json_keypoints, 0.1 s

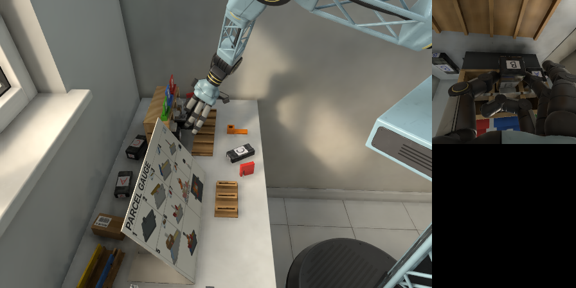R 826 266 127, 28 49 -82, -78 62 10, 48, tips 0 -22 173, 30 87 178, 0 49 182, -30 -25 119. Base. Camera 17 814 840, 57 -48 -67, -65 -76 0
{"arm": {"points": [792.4, 207.3, 225.9, 852.6, 245.3, 123.5, 799.8, 287.0, 130.3], "thumb": [0.0, -22.2, 173.5], "index": [30.3, 86.9, 178.3], "middle": [0.0, 48.8, 181.7], "ring": [-30.3, -25.3, 118.6]}, "base": [0.0, 0.0, 0.000]}

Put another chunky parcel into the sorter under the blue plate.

{"arm": {"points": [802.6, 216.4, 225.5, 857.4, 259.0, 124.0, 815.9, 291.8, 129.4], "thumb": [0.0, -8.5, 167.9], "index": [30.3, 86.1, 178.3], "middle": [0.0, 25.5, 178.7], "ring": [-30.3, -25.5, 118.9]}}
